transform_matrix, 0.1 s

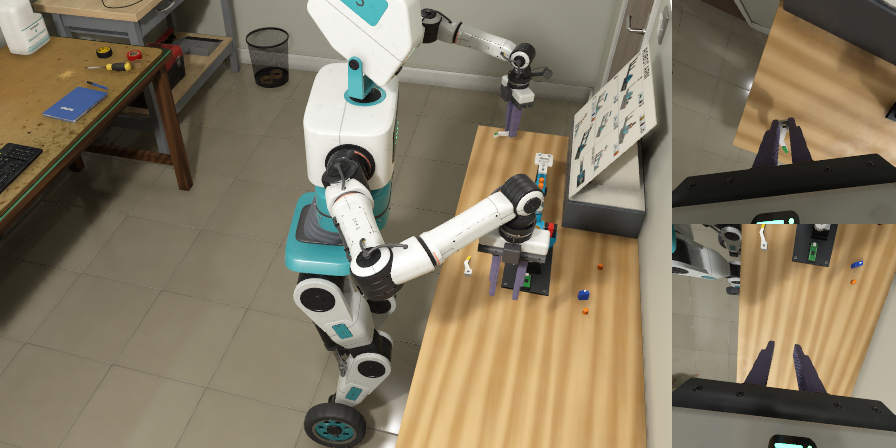R 400 -420 1064, 0 0 -100, 98 -17 0, 35. L 489 420 902, 0 0 -100, 36 -93 0, 17. Base. Camera 211 -1396 2110, -12 74 -67, 99 13 -4
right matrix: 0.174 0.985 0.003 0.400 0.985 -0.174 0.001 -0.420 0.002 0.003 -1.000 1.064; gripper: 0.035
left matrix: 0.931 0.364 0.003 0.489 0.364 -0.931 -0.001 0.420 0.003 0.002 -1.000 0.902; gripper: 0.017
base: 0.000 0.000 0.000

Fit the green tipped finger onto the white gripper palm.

left matrix: 0.982 0.191 -0.002 0.494 0.191 -0.982 -0.001 0.406 -0.002 0.000 -1.000 0.909; gripper: 0.000
